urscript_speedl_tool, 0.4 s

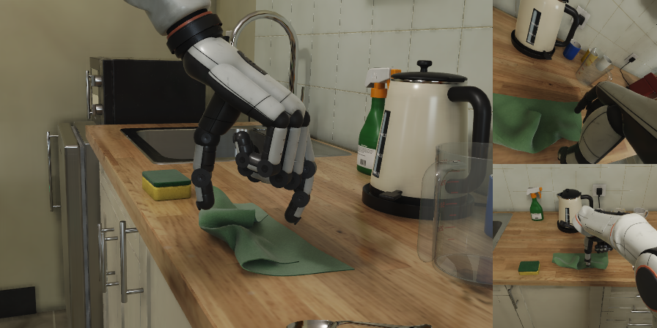R 10 177 624, -8 100 1, 99 8 -14, 58, tips 21 12 177, 21 120 178, 9 62 106, -14 57 94, -30 56 85. Camera 1156, 1 21 98, 100 -3 0

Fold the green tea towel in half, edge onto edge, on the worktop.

speedl(in_tool([0.003, 0.017, -0.003, -0.05, 0.00, 0.09]), a=5)
rq_move(148)
set_thumb([0.000, 0.000, 0.000])
set_index([0.000, 0.000, 0.000])
set_middle([0.000, 0.000, 0.000])
set_ring([0.000, 0.000, 0.000])
set_little([0.000, 0.000, 0.000])
